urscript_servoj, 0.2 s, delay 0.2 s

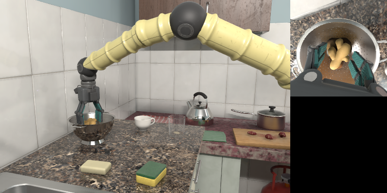R joints 119 20 -54 64 41 -67 14, 719 -825 96, 0 0 -100, -98 -20 0, 76. Torso joints 631. Camera 974 207 388, -45 -88 -18, -89 46 0
servoj([2.0844, 0.3448, -0.9409, 1.1186, 0.7114, -1.1774, 0.2523])
rq_move(83)
set_torso([0.631])

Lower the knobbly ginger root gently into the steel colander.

servoj([2.1299, 0.3253, -0.9811, 1.1100, 0.6986, -1.2363, 0.2591])
